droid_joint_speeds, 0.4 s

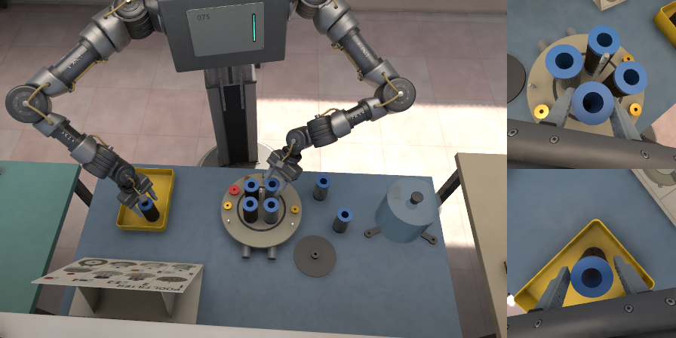R joints 77 55 -121 107 -39 -18 -96, 431 -351 96, 14 16 -98, 76 -65 0, 66. L joints 61 37 -96 116 -36 -37 -93, 450 87 151, 32 -47 -82, -83 -56 0, 51. Torso joints 884. Base. Camera 1050 -32 1319, -50 5 -86, 13 99 -2

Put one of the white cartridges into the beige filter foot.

[0.37, 0.13, -0.03, 0.30, -0.29, 0.11, 0.05, 0.36, -0.01, 0.00, 0.00, -0.01, 0.02, 0.00, -0.03, 0.62, -0.002, 0.000, 0.000, 0.000]
